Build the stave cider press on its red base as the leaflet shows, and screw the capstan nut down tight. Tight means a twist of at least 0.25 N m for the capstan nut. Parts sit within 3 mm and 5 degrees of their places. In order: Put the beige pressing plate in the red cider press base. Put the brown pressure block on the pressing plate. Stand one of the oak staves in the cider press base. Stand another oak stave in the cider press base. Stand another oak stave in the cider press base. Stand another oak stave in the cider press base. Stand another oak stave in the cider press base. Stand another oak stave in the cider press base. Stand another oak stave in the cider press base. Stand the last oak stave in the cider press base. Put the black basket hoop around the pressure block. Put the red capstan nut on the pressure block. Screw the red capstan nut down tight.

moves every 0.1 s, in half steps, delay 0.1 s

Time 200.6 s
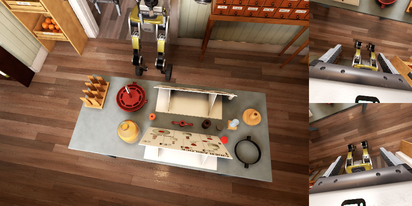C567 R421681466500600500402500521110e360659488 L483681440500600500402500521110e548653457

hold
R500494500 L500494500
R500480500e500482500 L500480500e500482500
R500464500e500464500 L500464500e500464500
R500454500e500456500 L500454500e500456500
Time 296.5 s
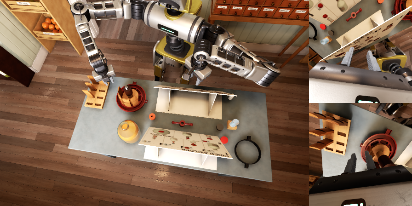C567 R414728379499600499592501539027e390660445 L532688356501600500439501579040e598660345

R471500521500462500500
R472500523500462500500
R472502523503462500503
R469506522501462502500
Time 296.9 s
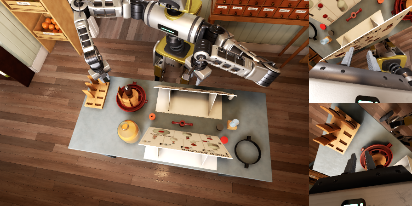C567 R407728384500600499577501564027e389661452 L532688356501600500439501579040e598660345

R468508521500464500500
R469510522500464500500
R469512522500462500500
R470512524500462500500
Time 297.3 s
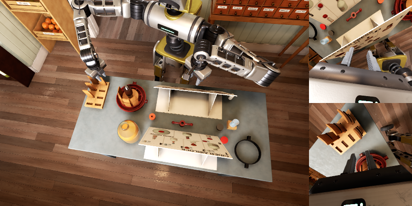C567 R401730389500600499556501583030e388663459 L532688356501600500439501579040e598660345

R469512525500462500500
R470514524500462500500
R472516523500464500500
R478526520500470500500
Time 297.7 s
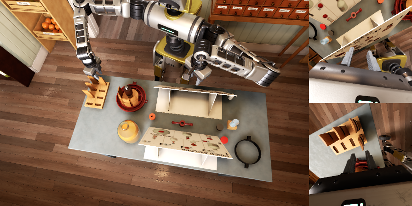C567 R394733394500600499529501596030e388665465 L532688356501600500439501579040e598660345

R483538517501478502500
R489548509501488502500e500504500
R495550504e499506496
R497538500
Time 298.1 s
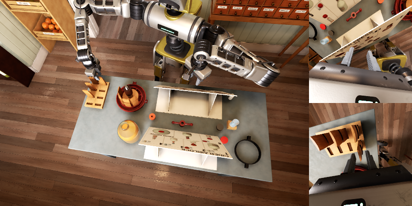C567 R391742398500600500516500599030e387668467 L532688356501600500439501579040e598661345

R500524500
R500512500
hold
hold
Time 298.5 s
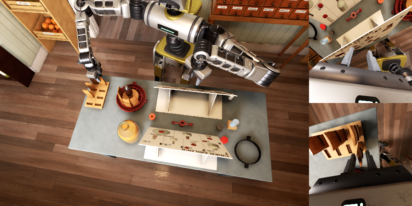C567 R391747398500600500516500599030e387669466 L532688356501600500439501579040e598660345

hold
R500500500500500500470
hold
hold
hold
